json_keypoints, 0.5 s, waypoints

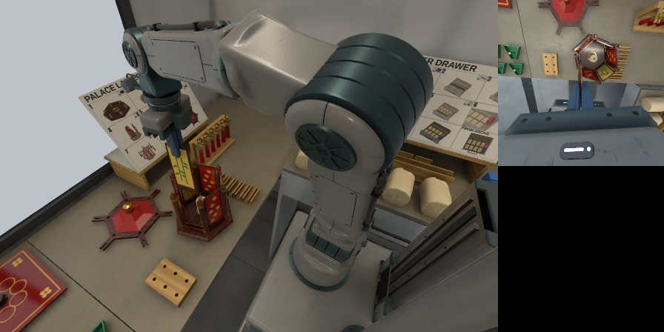R 450 54 1168, 0 0 -100, 15 -99 0, 3. Base. Camera 101 339 1525, 34 -63 -70, -87 -49 1
{"arm": {"points": [450.3, 53.3, 1288.5, 448.7, 65.0, 1168.5, 452.1, 42.5, 1168.5]}, "base": [0.0, 0.0, 0.000]}

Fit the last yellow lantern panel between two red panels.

{"arm": {"points": [452.1, 65.6, 1154.8, 449.5, 75.3, 1034.9, 454.3, 55.9, 1034.8]}, "base": [0.1, 0.0, 0.000]}
